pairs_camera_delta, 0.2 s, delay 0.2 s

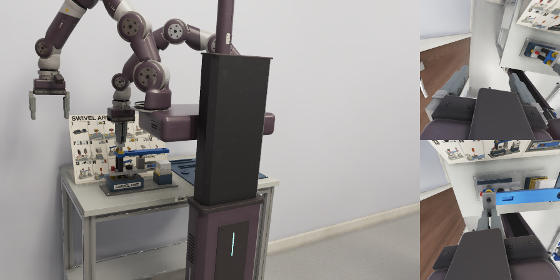R -346 -3 1408, -7 97 24, 80 -9 59, 9. L -549 -85 1242, -7 97 22, 85 -5 52, 94. Base. Camera 551, 7 -97 -23

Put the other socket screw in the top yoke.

R: position x=+0 y=+0 z=+1 rotation rx=-3.8 ry=+52.3 rz=+12.6 grip=-9 | L: position x=+0 y=+0 z=+0 | base forward=+0 left=+0 turn_left=+0.0
